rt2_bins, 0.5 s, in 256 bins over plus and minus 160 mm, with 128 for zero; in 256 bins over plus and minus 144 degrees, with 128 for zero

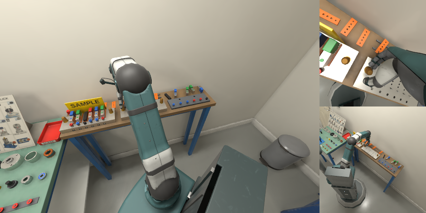R 517 -197 63, -39 47 -79, 51 -61 -61, 37, tips 15 21 125, 24 73 126, 7 73 125. Base. Head -53 44. Camera -10 107 600, 43 -57 -69, -80 -60 0

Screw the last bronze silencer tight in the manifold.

0 128 131 126 128 128 181 155 128 128 128 128 128 128 128 128 128 128 128 128 128 128
